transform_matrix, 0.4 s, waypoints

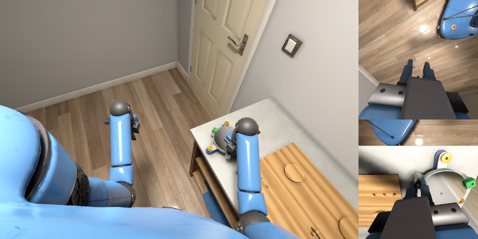R 480 -112 94, 0 0 -100, 60 80 0, 16. L 420 363 98, 4 -2 -100, -99 -10 -4, 30. Base. Camera 98 22 852, 53 17 -83, 31 -95 0
right matrix: -0.801 0.599 -0.001 0.480 0.599 0.801 0.002 -0.112 0.003 0.001 -1.000 0.094; gripper: 0.016
left matrix: 0.100 -0.994 0.041 0.420 -0.995 -0.100 -0.016 0.363 0.020 -0.039 -0.999 0.098; gripper: 0.030
base: 0.000 0.000 0.000

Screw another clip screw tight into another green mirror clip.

right matrix: -0.793 0.609 -0.002 0.480 0.609 0.793 0.002 -0.112 0.003 0.000 -1.000 0.094; gripper: 0.000
left matrix: 0.100 -0.994 0.041 0.420 -0.995 -0.101 -0.016 0.364 0.020 -0.039 -0.999 0.098
